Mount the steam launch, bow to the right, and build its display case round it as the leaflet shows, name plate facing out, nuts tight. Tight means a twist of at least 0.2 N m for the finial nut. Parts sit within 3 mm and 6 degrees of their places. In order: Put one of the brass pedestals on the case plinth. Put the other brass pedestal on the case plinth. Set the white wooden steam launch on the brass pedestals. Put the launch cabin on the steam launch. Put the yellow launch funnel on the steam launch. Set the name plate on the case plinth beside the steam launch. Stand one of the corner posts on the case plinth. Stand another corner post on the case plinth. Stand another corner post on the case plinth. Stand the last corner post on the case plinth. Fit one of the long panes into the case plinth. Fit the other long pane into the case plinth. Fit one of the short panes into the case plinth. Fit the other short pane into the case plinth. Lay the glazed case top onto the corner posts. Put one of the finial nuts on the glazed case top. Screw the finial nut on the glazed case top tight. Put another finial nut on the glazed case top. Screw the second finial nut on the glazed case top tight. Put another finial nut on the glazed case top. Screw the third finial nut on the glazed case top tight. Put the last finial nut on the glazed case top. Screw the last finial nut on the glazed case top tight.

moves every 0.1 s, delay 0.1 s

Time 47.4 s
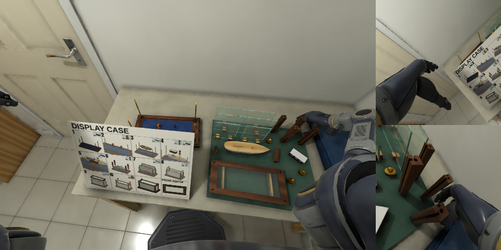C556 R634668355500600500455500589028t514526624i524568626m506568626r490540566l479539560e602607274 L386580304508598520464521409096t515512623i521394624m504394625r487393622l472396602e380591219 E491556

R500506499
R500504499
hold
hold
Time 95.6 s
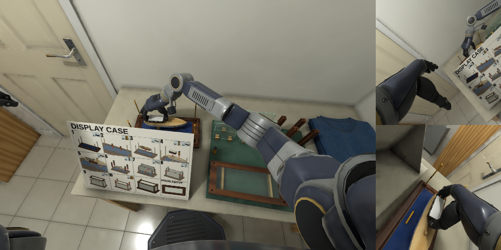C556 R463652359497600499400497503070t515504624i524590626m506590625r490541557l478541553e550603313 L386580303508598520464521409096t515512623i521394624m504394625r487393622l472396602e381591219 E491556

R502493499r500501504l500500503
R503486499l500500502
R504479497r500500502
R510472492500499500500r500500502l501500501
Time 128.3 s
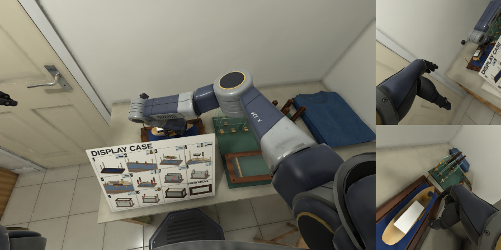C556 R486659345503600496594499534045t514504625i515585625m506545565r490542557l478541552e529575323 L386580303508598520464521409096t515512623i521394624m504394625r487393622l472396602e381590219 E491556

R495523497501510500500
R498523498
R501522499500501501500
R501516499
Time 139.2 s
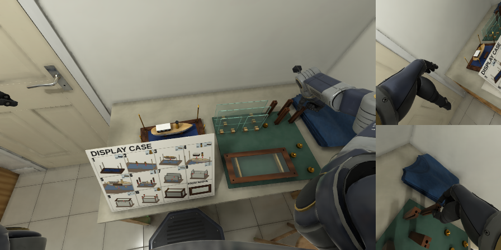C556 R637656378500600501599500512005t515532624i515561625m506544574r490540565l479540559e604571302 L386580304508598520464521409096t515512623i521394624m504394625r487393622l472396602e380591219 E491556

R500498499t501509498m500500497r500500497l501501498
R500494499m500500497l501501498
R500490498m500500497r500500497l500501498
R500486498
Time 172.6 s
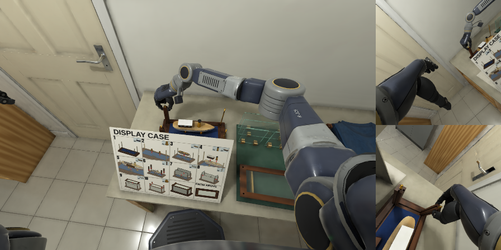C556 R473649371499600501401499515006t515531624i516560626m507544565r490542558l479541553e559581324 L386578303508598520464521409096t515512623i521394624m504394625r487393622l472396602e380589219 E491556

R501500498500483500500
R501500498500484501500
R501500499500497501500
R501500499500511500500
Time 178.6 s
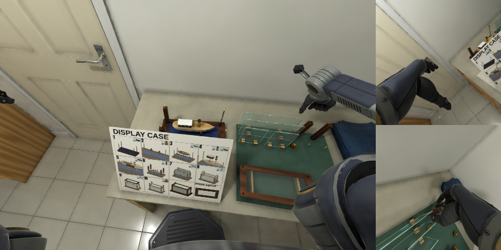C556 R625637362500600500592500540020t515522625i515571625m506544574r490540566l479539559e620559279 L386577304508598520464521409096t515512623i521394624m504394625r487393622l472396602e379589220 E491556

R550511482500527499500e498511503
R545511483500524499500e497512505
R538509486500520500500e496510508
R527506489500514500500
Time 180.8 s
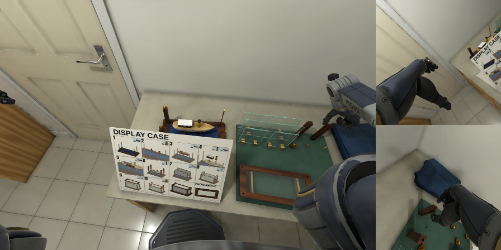C556 R655649351500600499599500485020t515522625i515571625m506544574r490540566l479539559e618569282 L386578304508598520464521409096t515512623i521394624m504394625r487393622l472396602e379589220 E491556

R500510498
R500507498
R500503499
hold
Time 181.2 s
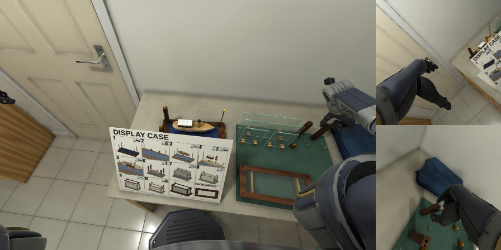C556 R655654351501600500599499486020t515522625i515571625m506544574r490540566l479539559e617572282 L386578304508598520464521409096t515512623i521394624m504394625r487393622l472396602e379589220 E491556

hold
Rt500506500i500497500
Rt500507500i500496500
Rt500507499i500496500
Rt500506500i500496500
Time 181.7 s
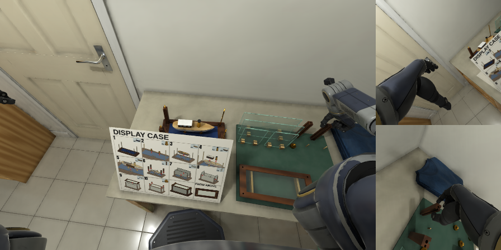C556 R655654351501600500599499486015t515526625i515569625m506544574r490540566l479539559e617572282 L386578304508598520464521409096t515512623i521394624m504394625r487393622l472396602e379589220 E491556

Ri500496500
Rt500503500i500496500
Rt500505500i500496500
Rt500505500i500495500
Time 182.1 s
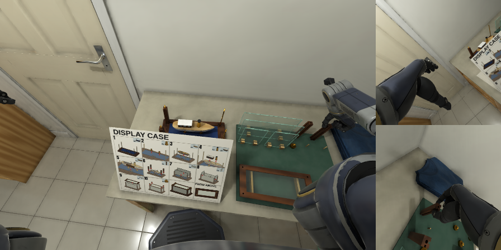C556 R655654351501600500599499486007t515532625i516565625m506544574r490540566l479539559e617572282 L386578304508598520464521409096t515512623i521394624m504394625r487393622l472396602e379589220 E491556

Rt500502499i500498499
R500499499t500505498i500494498m500500498r500500498l500500499
R500497499t500508497i501492497m500500497r500500497l500500497
R500492499m500500497r500500497
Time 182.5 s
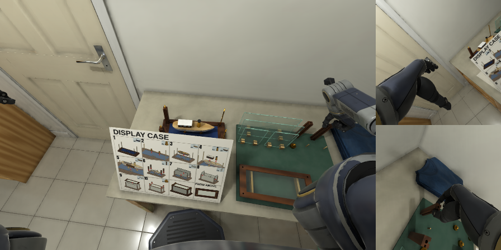C556 R655654351501600500599499486005t515533625i515563625m506544574r490540566l479539559e617572282 L386578304508598520464521409096t515512623i521394624m504394625r487393622l472396602e379589220 E491556

R500488499t501508498i501492498m500500497r500500497l501500498
R499485499m500500497r500500497l501501498e502489500
R499483499m500500497r500500497l501501498
R500486499m500500497r500500497l500500498
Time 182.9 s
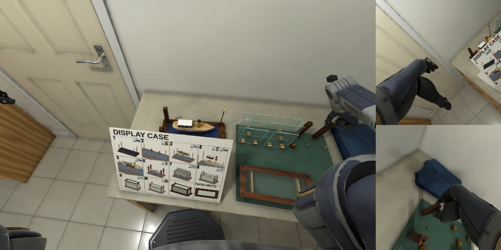C556 R655649351501600500599499486004t515534624i515562625m506544570r490540562l479540556e618569282 L386578304508598520464521409096t515512623i521394624m504394625r487393622l472396602e379589220 E491556

R500491499t501509497m500500497r500500497l500500498
R500495499
Rm500500497r500501498l500501498
hold
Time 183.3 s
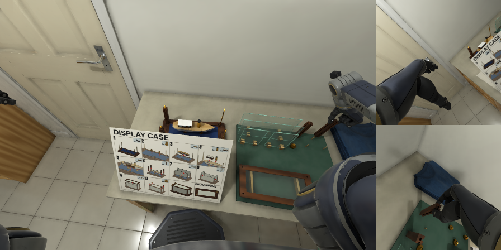C556 R655645351501600500599499486004t515534624i515562625m506544566r490540558l479540553e618567281 L386578304508598520464521409096t515512623i521394624m504394625r487393622l472396602e380589220 E491556

hold
R500493499m500501498r499501499l500501499
R499487499500498500500
R499478500500493500500
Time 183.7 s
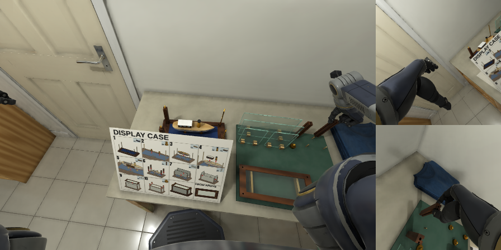C556 R655644351501600500599499486004t515534624i515562625m506544564r490541557l478541551e618567281 L386578304508598520464521409096t515512623i521394624m504394625r487393622l472396602e379589220 E491556

R498470501500488501500t500508498r500502499e506479488
R497465501500481501500
R495463502500475500500
R494464503501473500500
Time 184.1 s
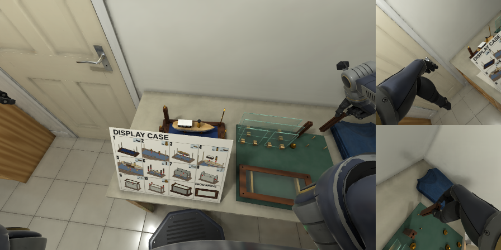C556 R654632352500600500600500504005t515534624i515562625m506545563r490543556l478542551e621558274 L386578304508598520464521409096t515512623i521394624m504394625r487393622l472396602e379589219 E491556

R493466503501472501500
R491468503501471501500e503486476
R490469504501471501500e501485479
R487471504501472502500
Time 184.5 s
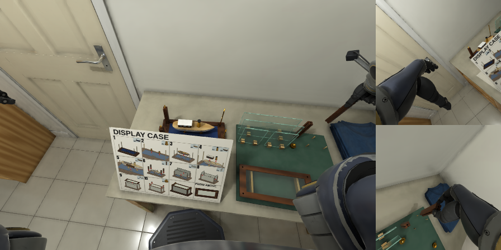C556 R651618354499600501591500541005t515534624i515562625m506545563r490543556l478542551e623551263 L386578304508598520464521409096t515512623i521394624m504394625r487393622l472396602e379589220 E491556

R485471503500472502500
R483472502500472502500
R480474502500472502500
R476475502500472503500e501503497
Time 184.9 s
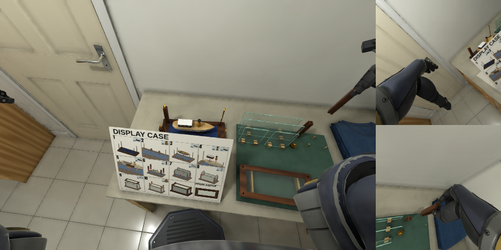C556 R644603356497600500561502579005t515534624i515562625m506545563r490543556l478542551e624548256 L386577304508598520464521409096t515512623i521394624m504394625r487393622l472396602e379589220 E491556

R472476502499472503500e500500499
R466477501499472502500
R460478499499471502500
R454479497499471502500
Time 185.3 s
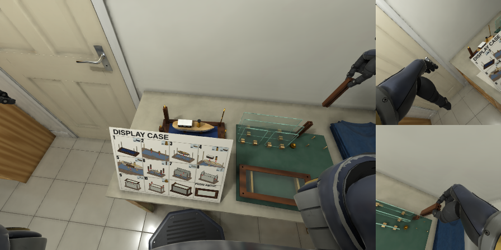C556 R631593357494600497522504597005t515534624i515562625m506545563r490543556l478542551e624549255 L386578304508598520464521409096t515512623i521394624m504394625r487393622l472396602e379589220 E491556

R449481496498472502500e499497510
R446484494498473502500e499497511
R443486492499473501500e499499512
R443489491500474500500e499501512
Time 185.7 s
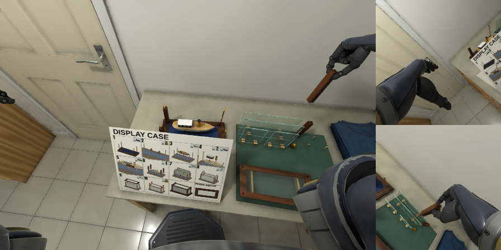C556 R609585355493599492479506598005t515534624i515562625m506545563r490543556l478542551e624549259 L386577304508598520464521409096t515512623i521394624m504394625r487393622l472396602e379589220 E491556

R443491490500474500500e499503513
R444493489501474501500t502508498e498503517
R446496488501473501500e497504520
R449498488502472501500e496506523
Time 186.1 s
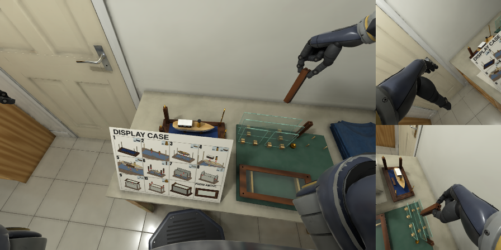C556 R584581351497600491442505581005t515534624i515562625m506545563r490543556l478542551e623549265 L386578304508598520464521409096t515512623i521394624m504394625r487393622l472396602e379589220 E491556

R453500488502472501500e495509525
R459502489502472501500e494509525
R464504490502472501500e493509525
R468505491502471501500e491509527
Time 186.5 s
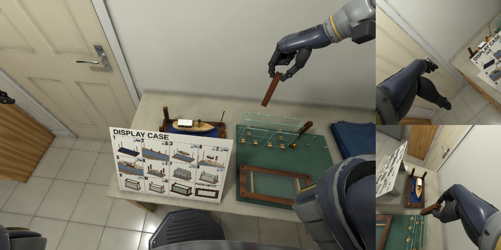C556 R565580347500600493415503553005t516534624i515562625m506545563r490543556l478542551e621553275 L386578304508598520464521409096t515512623i521394624m504394625r487393622l472396602e379589220 E491556

R472506492502471502500e489509528
R476508492501472502500
R479509493501472501500
R481509494501472501500
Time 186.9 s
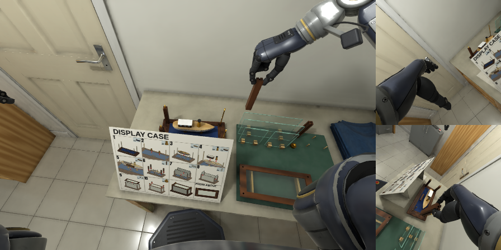C556 R550583343500600497400500506005t516534624i515562625m506545563r490543556l478542551e617557287 L386577304508598520464521409096t515512623i521394624m504394625r487393622l472396602e379589220 E491556

R484510494500472501500e483506527
R486511495500472501500e483505524
R488512496500471502500e482506523
R491513496500471501500e481502523
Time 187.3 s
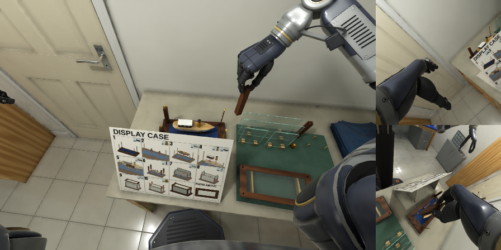C556 R542589341500600497407499463005t516534624i515562625m506545563r490543556l478542551e609561298 L386578304508598520464521409096t515512623i521394624m504394625r487393622l472396602e380589219 E491556

R492515496500471501500e482494521
R494514497500472501500e484487518
R496514498500472500500e482481517
R498516498500471500500e481479516
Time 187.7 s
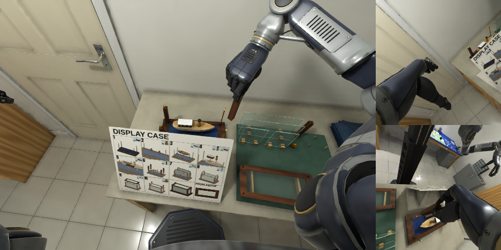C556 R538595340499600497433497426005t516534624i515562625m506545563r490543556l478542551e602558307 L386577303508598520464521409096t515512623i521394624m504394625r487393622l472396602e379589220 E491557

R499518498500471501500e480481515
R501518499500473501500e480484514
R502518499500475500500t500508498e481486512
R502518499500480500500e483490510
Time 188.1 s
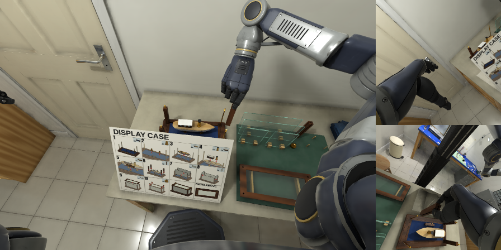C556 R538603339500600496471496405005t516534624i515562625m506545563r490543556l478542551e593550313 L386578303508598520464521409096t515512623i521394624m504394625r487393622l472396602e380589219 E491556

R502517499500485500500e488498507
R501514499501492500500e494503504
R501509499501497500500
R501504499
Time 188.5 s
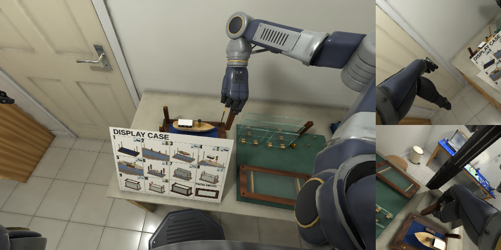C556 R538610339501600497493497400005t515534624i515562625m506545563r490543556l478542551e588548316 L386577303508598520464521409096t515512623i521394624m504394625r487393622l472396602e380589219 E491556

hold
hold
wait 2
R502500499
hold
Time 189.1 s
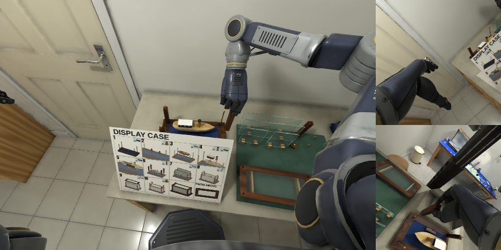C556 R538612340501600497494497400005t515534624i515562625m506545563r490543556l478542551e588549317 L386577303508598520464521409096t515512623i521394624m504394625r487393622l472396602e380589219 E491556

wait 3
R501500499
hold
R501501499501501501500
R501502499
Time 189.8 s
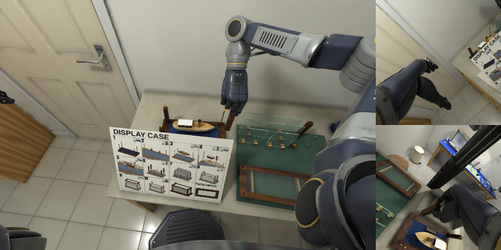C556 R538612340501600497494497400005t515534624i515562625m506545563r490543556l478542551e588549316 L386577303508598520464521409096t515512623i521394624m504394625r487393622l472396602e380589219 E491556

R502502499
hold
hold
hold
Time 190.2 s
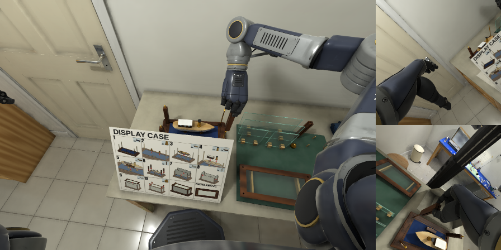C556 R539613340500600498493498400005t515534624i515562625m506545563r490543556l478542551e589549316 L386577303508598520464521409096t515512623i521394624m504394625r487393622l472396602e380589219 E491556

R501500500
R501501500
hold
hold
hold
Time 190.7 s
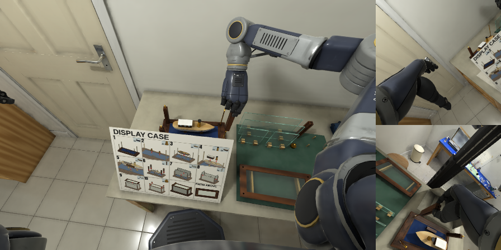C556 R539613340500600498493498400005t515534624i515562625m506545563r490543556l478542551e589550316 L386577303508598520464521409096t515512623i521394624m504394625r487393622l472396602e380589219 E491556

R500501499
R501502499
R501503499
R501504499
R500503498
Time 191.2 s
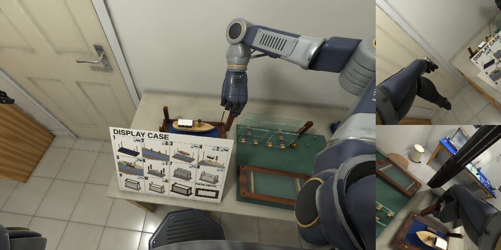C556 R539614340500600498493498400005t515534624i515562625m506545563r490543556l478542551e589550316 L386577303508598520464521409096t515512623i521394624m504394625r487393622l472396602e380589219 E491556

R500503497
R501503496
R501502495
R501502496
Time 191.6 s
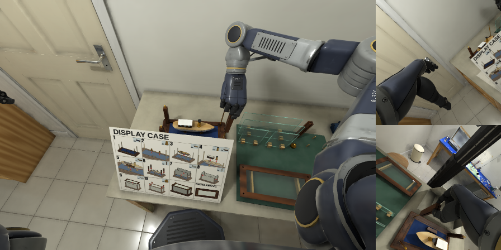C556 R538616339500600498493498400005t515534624i515562625m506545563r490543556l478542551e589551316 L386577303508598520464521409096t515512623i521394624m504394625r487393622l472396602e380589219 E491556

R501503497
R501503498
R501503499
R501504501
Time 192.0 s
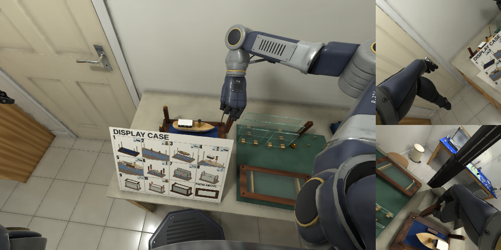C556 R538617338500600498493498400005t515534624i515562625m506545563r490543556l478542551e590552316 L386577303508598520464521409096t515512623i521394624m504394625r487393622l472396602e380589219 E491556

R501504502
hold
hold
hold
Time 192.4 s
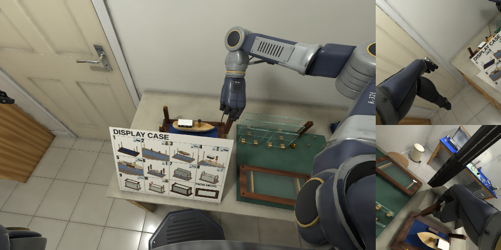C556 R539619339500600498493498400005t515534624i515562625m506545563r490543556l478542551e589553316 L386577303508598520464521409096t515512623i521394624m504394625r487393622l472396602e380589219 E491556

R501504499e498498501
R500510499t500506498i501493498m500500501
R500518500r500499501l500499501
R501525500m500500502
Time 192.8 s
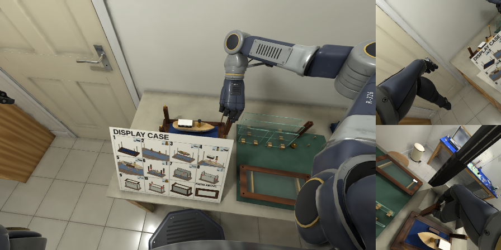C556 R538622339500600498493498400005t515534624i515562625m506545563r490543556l478542551e589553317 L386577303508598520464521409096t515512623i521394624m504394625r487393622l472396602e380589220 E491556

R501531500499500500500t500506498i501494498r500499501
R501533500r500500501l501500501e492517504
R501533500m500499501e493515503
R501531500500500500500t501505499r500500501e492516503
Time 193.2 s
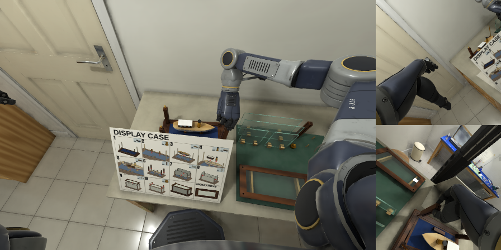C556 R538637340500600496493496400005t514534624i515563625m506545564r490542557l478541552e587562318 L386578303508598520464521409096t515512623i521394624m504394625r487393622l472396602e380590219 E491556

R500525500i501494499
R500519500m500500501
R501513499
R501506499500499500500
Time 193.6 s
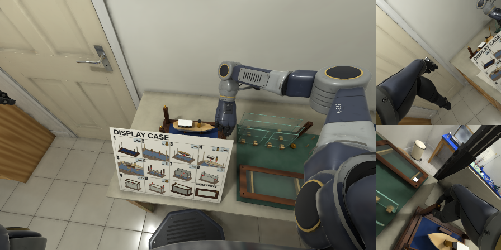C556 R538647340500600496493496400005t515534624i516563625m507544565r490542558l479541553e584568319 L386578303508598520464521409096t515512623i521394624m504394625r487393622l472396602e380589219 E491556

R501502499500496500500
R500501499500493500500
R500500499500491500500
R501500499500493500500
